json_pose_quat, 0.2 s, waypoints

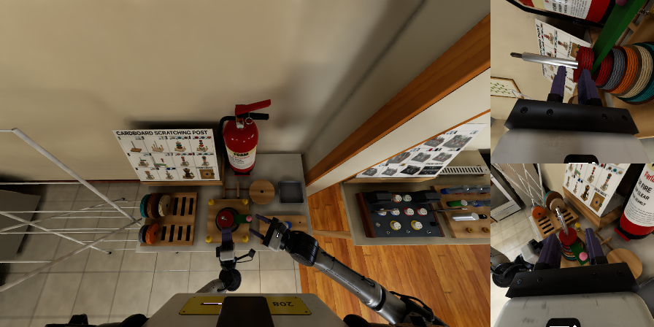R 225 -40 282, 43 85 -29, 89 -45 1, 42. L 198 81 148, 99 12 0, 0 0 -100, 24. Base. Head 0 69. Camera 216 0 914, 36 0 -93, 0 -100 0
{"right": {"position": [0.225, -0.040, 0.282], "rotation": [0.311, -0.682, -0.423, -0.509], "gripper": 0.042}, "left": {"position": [0.198, 0.081, 0.148], "rotation": [0.528, -0.529, 0.469, -0.470], "gripper": 0.024}, "base": [0.000, 0.000, 0.000], "head": [0.001, 1.201]}

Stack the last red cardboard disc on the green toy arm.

{"right": {"position": [0.225, -0.040, 0.283]}, "left": {"position": [0.190, 0.079, 0.147], "rotation": [0.529, -0.531, 0.468, -0.468]}, "head": [0.006, 1.201]}
